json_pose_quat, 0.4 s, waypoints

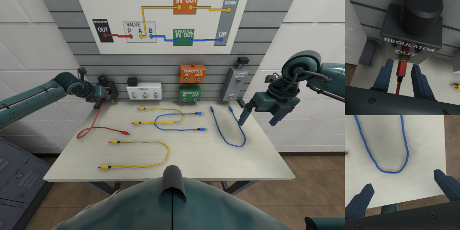R 399 -318 132, 0 0 -100, 0 -100 0, 110. L 612 361 95, 67 2 -74, 2 -100 -1, 34. Base. Head 0 45. Camera 111 0 455, 71 0 -70, 0 -100 0
{"right": {"position": [0.399, -0.318, 0.132], "rotation": [0.000, -1.000, 0.001, 0.000], "gripper": 0.110}, "left": {"position": [0.612, 0.361, 0.095], "rotation": [0.007, -0.934, -0.006, -0.357], "gripper": 0.034}, "base": [0.000, 0.000, 0.000], "head": [-0.001, 0.780]}

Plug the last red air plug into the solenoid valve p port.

{"right": {"position": [0.399, -0.319, 0.132]}, "left": {"position": [0.570, 0.353, 0.121], "rotation": [-0.026, -0.932, 0.072, -0.353]}}
